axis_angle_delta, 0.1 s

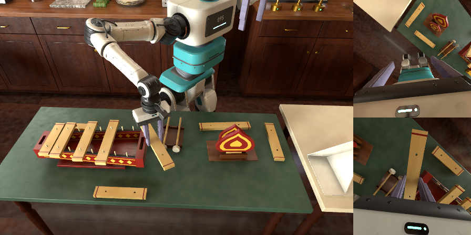R 273 -545 151, 1 0 -100, -33 -94 0, 41. L 305 -5 481, 0 0 -100, 0 -100 0, 128. Base. Camera 789 -952 871, -51 53 -68, 72 70 0

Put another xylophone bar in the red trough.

right position: -4.5 -1.8 1.4; rotation: 0.03 0.03 -1.00 12.5; gripper: 0.1
left position: 0.0 0.0 0.0; rotation: -0.02 -1.00 -0.06 0.1
base: 0.0 0.0 0.0
